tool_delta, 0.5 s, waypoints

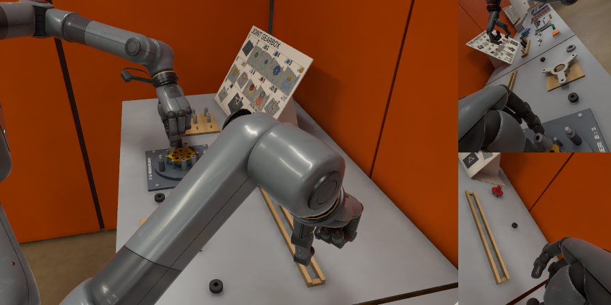R 127 397 387, 0 100 0, 68 0 73, 15, tips 17 24 108, 26 68 109, 6 44 75, -13 40 67. L -143 462 829, 1 100 -9, -54 8 84, 1, tips 16 -33 123, 24 -57 125, 6 -44 64, -13 -42 57. Base. Camera 559, 0 52 85, 100 0 0

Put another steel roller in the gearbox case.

R500500500500500498501t500501500i500499500m500500499r500500500 L508488517501501506499t502491498i499509497m500500500r500500501 B500500500
